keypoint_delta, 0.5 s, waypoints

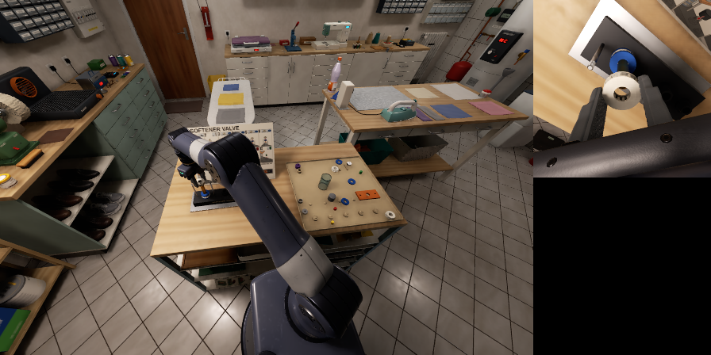R -294 601 506, 0 100 -1, 46 1 89, 37. Base. Head -8 49. Camera 754, 0 75 66, 100 0 0

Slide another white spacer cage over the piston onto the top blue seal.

R501507500505500510496500492 B500500500 E499500
